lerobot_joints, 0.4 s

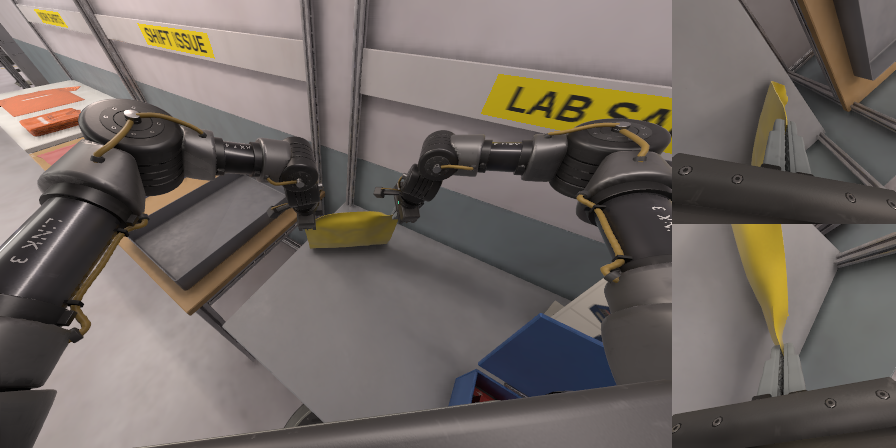R joints 96 34 -107 98 -64 -19 62, 625 -251 1037, 41 0 -91, 91 0 41, 3. L joints 100 1 -115 83 -63 -11 83, 624 29 1038, 41 0 -91, 91 0 41, 2. Torso joints 851. Base. Head -6 47. Camera 129 -8 1547, 68 -7 -73, -10 -100 0
{"right_j1.pos": 95.5, "right_j2.pos": 34.3, "right_j3.pos": -106.9, "right_j4.pos": 97.9, "right_j5.pos": -64.4, "right_j6.pos": -19.0, "right_j7.pos": 61.9, "right_grip.pos": 2, "left_j1.pos": 99.8, "left_j2.pos": 0.5, "left_j3.pos": -115.1, "left_j4.pos": 82.9, "left_j5.pos": -63.4, "left_j6.pos": -11.0, "left_j7.pos": 82.8, "left_grip.pos": 2, "t1.pos": 851.1, "forward.pos": 0.0, "left.pos": 0.0, "turn_left.pos": 0.0, "pan.pos": -5.6, "tilt.pos": 46.9}

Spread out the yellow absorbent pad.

{"right_j1.pos": 89.5, "right_j2.pos": 37.2, "right_j3.pos": -109.7, "right_j4.pos": 111.8, "right_j5.pos": -66.7, "right_j6.pos": -22.8, "right_j7.pos": 72.4, "right_grip.pos": 4, "left_j1.pos": 93.4, "left_j2.pos": 0.6, "left_j3.pos": -115.7, "left_j4.pos": 96.0, "left_j5.pos": -65.8, "left_j6.pos": -14.7, "left_j7.pos": 94.9, "left_grip.pos": 0, "t1.pos": 848.2, "forward.pos": 0.3, "left.pos": 0.0, "turn_left.pos": 0.0, "pan.pos": -5.6, "tilt.pos": 46.9}
